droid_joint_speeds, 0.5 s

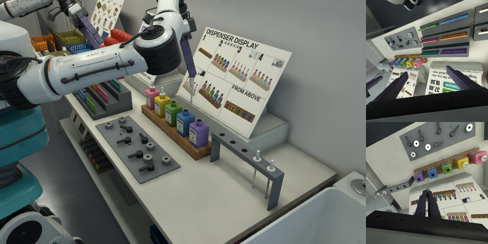R joints 110 50 -88 90 -93 105 -98, 524 -340 1103, 18 -18 -97, 70 71 0, 7. L joints 92 55 -74 91 -68 74 -164, 540 174 1090, 21 -60 -78, 41 77 -48, 128. Torso joints 365. Base. Camera -177 -895 1445, 66 55 -51, 64 -77 0

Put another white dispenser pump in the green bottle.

[-0.01, -0.43, -0.03, -0.18, 0.05, -0.03, 0.27, 1.00, 0.00, 0.00, 0.00, 0.00, 0.00, 0.00, 0.00, 0.00, 0.000, 0.000, 0.000, 0.000]
